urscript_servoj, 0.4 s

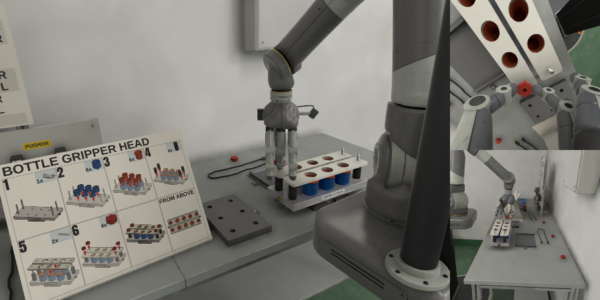R joints 47 -1 50 130 -15 59 -155, 422 21 144, 0 0 -100, -78 62 1, 25, tips 0 -26 175, 30 95 176, 0 23 177, -30 95 176. Torso joints 750. Base. Camera -268 625 524, 80 -48 -36, -53 -85 -4
servoj([0.8234, -0.0116, 0.8757, 2.2743, -0.2594, 1.0275, -2.7061])
rq_move(212)
set_thumb([0.000, -0.026, 0.175])
set_index([0.030, 0.095, 0.176])
set_middle([0.000, 0.023, 0.177])
set_ring([-0.030, 0.095, 0.176])
set_torso([0.750])
set_base([0.000, 0.000, 0.0000])

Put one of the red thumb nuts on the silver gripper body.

servoj([0.8218, -0.0070, 0.8765, 2.2771, -0.2626, 1.0198, -2.6979])
rq_move(237)
set_thumb([0.000, -0.015, 0.172])
set_index([0.030, 0.094, 0.177])
set_middle([0.000, 0.007, 0.172])
set_base([0.000, 0.000, -0.0002])
